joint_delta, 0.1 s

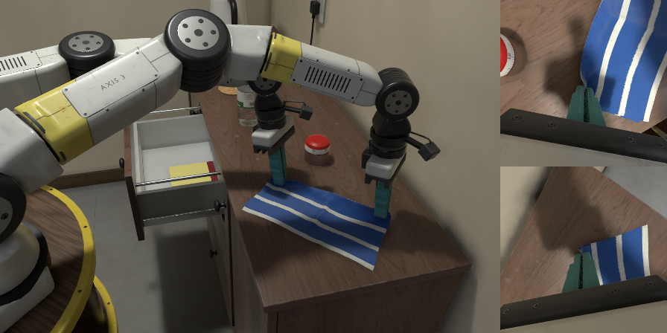R joints 8 73 -70 60 -122 -69 28, 637 -575 267, -1 -10 -99, -100 0 1, 2. L joints -17 90 71 44 -76 75 -30, 651 -330 240, 0 -18 -98, -100 0 0, 4. Camera -87 -698 884, 68 42 -60, 52 -85 0

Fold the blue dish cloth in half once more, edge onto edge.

R500500500500500500500498 L506499497518498495511496
